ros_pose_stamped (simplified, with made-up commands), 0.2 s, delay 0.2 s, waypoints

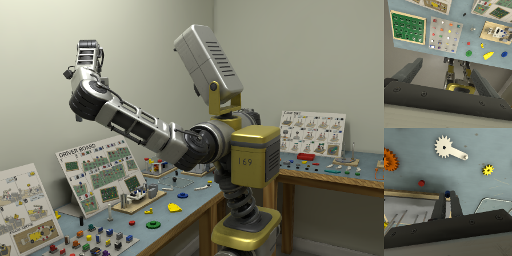R 442 -587 48, 10 4 -99, -37 93 0, 12. L 403 236 463, 0 0 -100, 0 -100 0, 110. Base. Camera -470 1035 629, 52 -83 -19, -85 -52 -2
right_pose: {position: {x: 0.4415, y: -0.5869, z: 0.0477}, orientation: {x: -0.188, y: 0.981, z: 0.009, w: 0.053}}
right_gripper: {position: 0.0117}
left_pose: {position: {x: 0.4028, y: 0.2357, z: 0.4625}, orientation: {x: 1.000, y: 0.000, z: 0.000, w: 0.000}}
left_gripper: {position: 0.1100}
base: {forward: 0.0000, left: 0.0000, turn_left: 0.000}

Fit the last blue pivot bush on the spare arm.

right_pose: {position: {x: 0.4516, y: -0.5272, z: 0.1261}, orientation: {x: -0.282, y: 0.958, z: 0.013, w: 0.049}}
right_gripper: {position: 0.0000}
left_pose: {position: {x: 0.4029, y: 0.2353, z: 0.4626}, orientation: {x: 1.000, y: 0.000, z: 0.000, w: 0.000}}
base: {forward: 0.0000, left: 0.0000, turn_left: -0.001}
